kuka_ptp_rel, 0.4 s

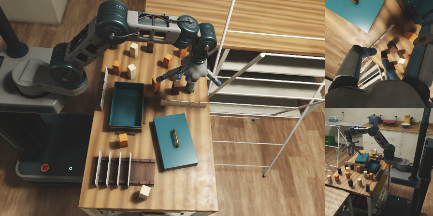R joints 9 -11 33 72 -1 75 -86, 681 -5 181, -1 1 -100, 1 100 1, 29, tips 0 -21 158, 124 0 138, 0 27 158, -124 0 138. Torso joints 594. Base. Camera 492 -594 1011, 9 49 -87, 100 0 10

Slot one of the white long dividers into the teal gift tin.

PTP_REL {A1 0.60, A2 -0.59, A3 6.50, A4 5.21, A5 0.27, A6 -11.84, A7 0.15}
GRIP(15.2)
SET_thumb({thumb_x 0.0, thumb_y 3.6, thumb_z -1.9})
SET_middle({middle_x 0.0, middle_y -6.4, middle_z -2.4})
